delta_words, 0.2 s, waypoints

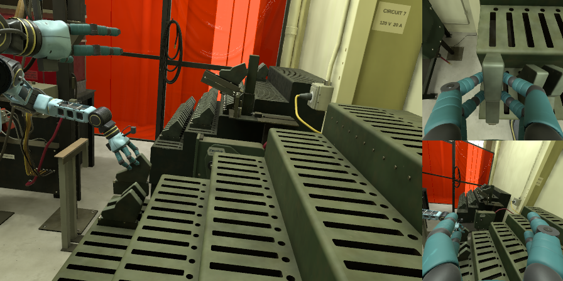R -245 46 685, 41 7 91, 89 -24 -38, 112, tips 19 -66 131, 19 66 131, -19 66 131, -19 -66 131. L -252 511 1186, 62 78 -3, -4 0 -100, 21, tips 18 19 130, 19 -18 131, -19 -18 131, -19 19 130. Base. Camera 742, 3 31 95, 99 -11 0

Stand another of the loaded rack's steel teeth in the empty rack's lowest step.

R left 2 up 1 tipaway 0 L left 3 up 8 tipaway 0 close 14t500470485i500541472m500541472r500459472 B496479500
